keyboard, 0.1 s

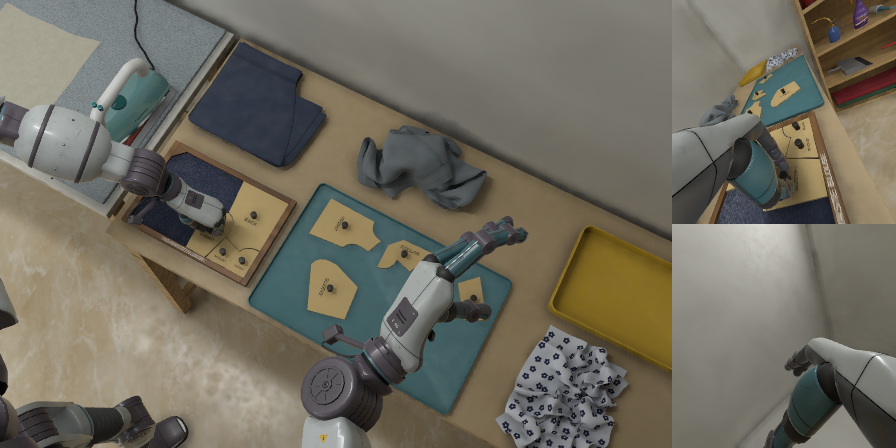R 211 914 281, 88 31 36, 9 -85 51, 119, tips 21 -14 152, 30 130 154, 6 130 154. L -291 1655 617, 1 100 -2, -98 1 19, 4, tips 20 -40 153, 24 -73 155, 9 -55 79. Camera 2489, 1 93 36, 100 -1 0

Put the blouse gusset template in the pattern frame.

L> d1 r1 thumb 0 1 -1
